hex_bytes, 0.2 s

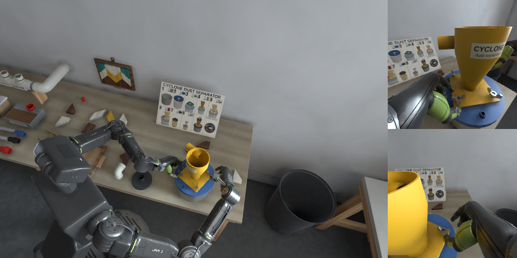R 189 1102 552, -47 79 40, 57 -7 82, 22, tips 15 21 124, 15 73 125, 6 43 74, -10 40 66, -21 40 59. L 6 1125 565, 55 80 -24, -52 10 -85, 22, tips 15 -21 124, 15 -73 125, 7 -44 70, -10 -40 61, -22 -39 56. Base. Camera 1314, 6 80 60, 100 -7 0

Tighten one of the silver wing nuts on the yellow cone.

800800800800800800C61800800800800800800800800800800800800800800800800800800800800800C667FF7F880D8008008008008068148017FC8258017FF811800800800
